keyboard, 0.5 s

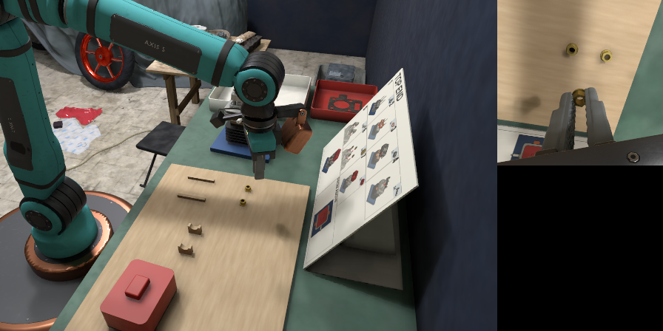R 22 558 665, 0 100 0, -17 0 99, 12. Camera 1442, 0 63 77, 100 0 0

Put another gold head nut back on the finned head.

> a11 r55 w85 q54 x6
